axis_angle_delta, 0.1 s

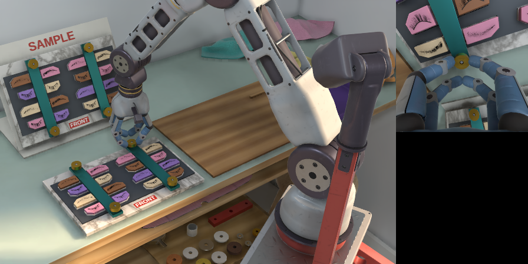R 827 -83 45, 5 -4 -100, 68 74 0, 19, tips 18 -18 146, 18 18 147, -18 7 142, -18 -6 143. Base. Camera 94 1056 1051, 34 -73 -59, -89 -46 5

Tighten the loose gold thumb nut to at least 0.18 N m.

position: -0.7 -0.4 0.0; rotation: 0.00 0.00 -1.00 30.0; gripper: 0.5; thumb: 0.0 1.0 -0.4; index: 0.0 -1.6 -0.6; middle: 0.0 -0.3 -0.1; ring: 0.0 0.3 -0.1
